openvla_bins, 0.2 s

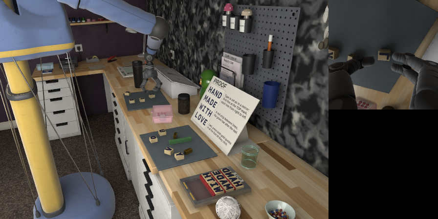R -97 -133 1923, 4 91 41, 85 -24 46, 41, tips 0 -32 159, 15 31 160, -15 31 160. Base. Camera 1460, -4 -91 -41

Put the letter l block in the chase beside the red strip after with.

129 137 133 129 132 130 68 128 128 128 128 128 128 128 128 128 128 128 128
